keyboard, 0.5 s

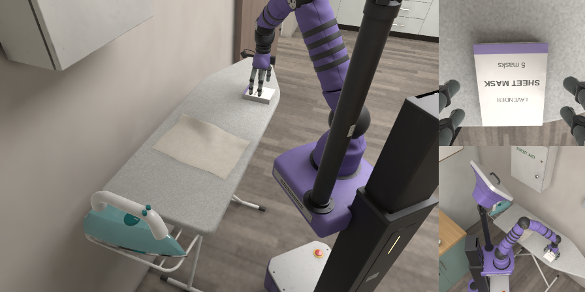R 170 673 1163, 0 100 0, 38 0 93, 111, tips 18 -64 147, 18 64 147, -18 64 146, -18 -64 147. Camera 1609, 0 66 75, 100 0 0

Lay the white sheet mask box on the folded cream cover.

> f35 s1
